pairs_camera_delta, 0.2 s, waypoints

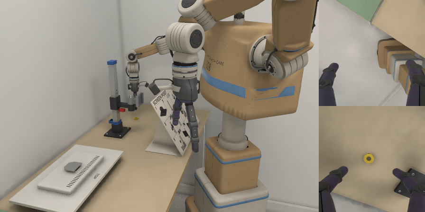R -147 -9 1665, 3 93 36, 8 36 -93, 87, tips 0 -55 146, 0 49 147. L 64 67 681, 3 93 36, -25 -34 91, 126, tips 0 75 146, 0 -74 147. Base. Camera 1447, -3 -93 -36

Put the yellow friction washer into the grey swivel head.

R: position x=+0 y=+8 z=+4 rotation rx=-0.1 ry=+0.0 rz=+0.0 grip=-18 thumb thumb_x=+0 thumb_y=+8 thumb_z=+0 index index_x=+0 index_y=-12 index_z=-9 | L: position x=+0 y=+0 z=+0 rotation rx=+0.1 ry=+0.0 rz=+0.0 | base forward=+0 left=+0 turn_left=+0.0
